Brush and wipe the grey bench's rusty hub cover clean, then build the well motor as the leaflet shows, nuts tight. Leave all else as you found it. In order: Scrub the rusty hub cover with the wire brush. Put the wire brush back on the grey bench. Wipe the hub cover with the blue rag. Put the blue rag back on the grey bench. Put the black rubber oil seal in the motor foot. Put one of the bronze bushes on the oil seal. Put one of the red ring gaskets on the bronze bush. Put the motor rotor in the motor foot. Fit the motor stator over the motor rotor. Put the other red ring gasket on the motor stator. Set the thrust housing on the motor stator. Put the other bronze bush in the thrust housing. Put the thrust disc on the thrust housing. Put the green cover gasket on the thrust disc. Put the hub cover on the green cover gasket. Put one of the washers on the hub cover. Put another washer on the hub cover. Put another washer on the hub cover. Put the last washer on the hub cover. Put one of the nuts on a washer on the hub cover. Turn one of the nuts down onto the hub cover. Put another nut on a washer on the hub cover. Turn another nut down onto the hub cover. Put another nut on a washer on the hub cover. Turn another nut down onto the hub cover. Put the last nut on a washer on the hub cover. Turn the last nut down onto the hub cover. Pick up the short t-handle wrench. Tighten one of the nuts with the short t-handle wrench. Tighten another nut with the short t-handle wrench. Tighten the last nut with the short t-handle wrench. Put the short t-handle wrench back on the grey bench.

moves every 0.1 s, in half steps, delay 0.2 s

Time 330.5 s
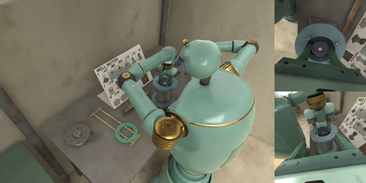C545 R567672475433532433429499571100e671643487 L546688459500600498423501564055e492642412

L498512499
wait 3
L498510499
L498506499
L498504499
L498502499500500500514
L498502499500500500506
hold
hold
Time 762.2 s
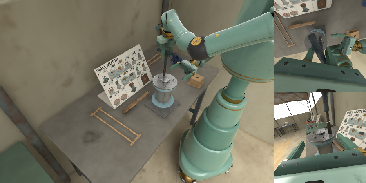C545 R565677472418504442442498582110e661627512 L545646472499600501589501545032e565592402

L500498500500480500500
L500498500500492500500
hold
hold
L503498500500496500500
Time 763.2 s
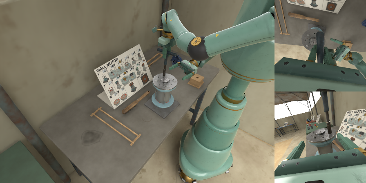C545 R565677472418504442442498582110e661627512 L545646472499600500567501574021e565592402

L501498498500472500500
L500498500500478500500
L502496501500488500500
L502492501
L501488498
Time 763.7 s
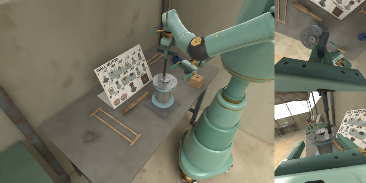C545 R565677472418504442442498582110e661627512 L545646472498600500545501589017e565591402

L501484498500500500500
L501482498
L500480500
L500480500
L500484500
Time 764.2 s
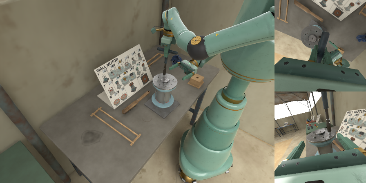C545 R565677472418504442442498582110e661627512 L545643472498600500545501589017e564590401

L500490500
hold
hold
hold
hold
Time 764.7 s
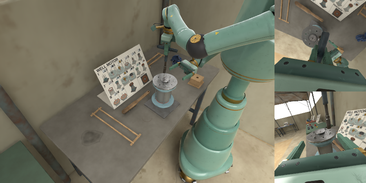C545 R565677472418504442442498582110e661627512 L545641472498600500545501589017e563589401

L502498497500488500500
L502498494500476500500e504506495
L501498488500462500500
L500498483500450500500
L500500476500438500500
L502498474500428500500
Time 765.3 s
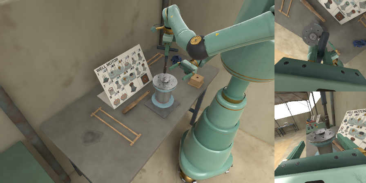C545 R565677472418504442442498582110e661627512 L545640470498600500521501598017e563589399

L502498470498424499500
L502498467498424499500
L500498466500424500500
L500498466500424500500
L501498464500422500500
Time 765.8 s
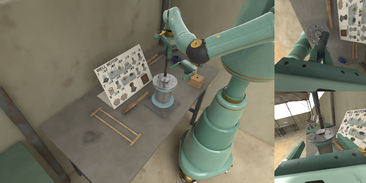C545 R565677472418504442442498582110e661627512 L545640462499600499455501589017e561589391

L501498464498422499500
L501498464498422499500
L500498466500424500500e499498467
L501500468500424500500
L501500471500422500500
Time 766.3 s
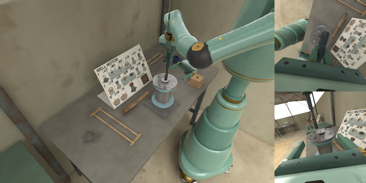C545 R565677472418504442442498582110e661627512 L545640452500600498408501539017e560587381

L500498476500422500500
L501498481500422500500
L502496487500424500500
L501498491498424499500
L501502496501424498500e500498497
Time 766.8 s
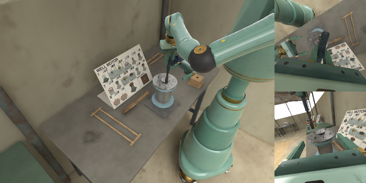C545 R565677472418504442442498582110e661627512 L546640446501600499404500471017e559585375

L500504500500424500500e501502498
L500508500500422500500
L500508500500424500500
L500508500500432500500
L500506500500442500500
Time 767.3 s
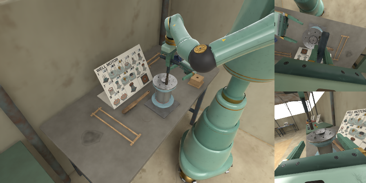C545 R565677472418504442442498582110e661627512 L546642446502600500445501416017e559584375

L502504501500456500500
L503502500500470500500
L501500498500484500500
hold
L500498500
